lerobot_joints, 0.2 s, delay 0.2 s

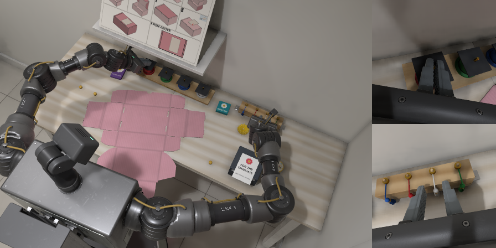R joints 76 63 -83 92 -38 -28 -73, 688 -479 846, 76 -5 -64, -7 -100 0, 28. L joints 76 27 -75 76 -41 -22 -91, 767 117 859, 67 -41 -62, -52 -86 0, 5. Torso joints 611. Camera -146 -412 2138, 46 16 -87, 38 -93 3
{"right_j1.pos": 76.4, "right_j2.pos": 63.0, "right_j3.pos": -82.5, "right_j4.pos": 91.9, "right_j5.pos": -38.3, "right_j6.pos": -28.5, "right_j7.pos": -72.8, "right_grip.pos": 25, "left_j1.pos": 76.0, "left_j2.pos": 26.9, "left_j3.pos": -75.3, "left_j4.pos": 76.1, "left_j5.pos": -40.8, "left_j6.pos": -22.0, "left_j7.pos": -90.9, "left_grip.pos": 4, "t1.pos": 611.5}

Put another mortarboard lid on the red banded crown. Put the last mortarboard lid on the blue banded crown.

{"right_j1.pos": 76.4, "right_j2.pos": 63.0, "right_j3.pos": -82.5, "right_j4.pos": 91.9, "right_j5.pos": -38.2, "right_j6.pos": -28.5, "right_j7.pos": -72.8, "right_grip.pos": 25, "left_j1.pos": 75.6, "left_j2.pos": 27.0, "left_j3.pos": -75.5, "left_j4.pos": 75.8, "left_j5.pos": -40.2, "left_j6.pos": -21.9, "left_j7.pos": -91.4, "left_grip.pos": 3, "t1.pos": 611.5}
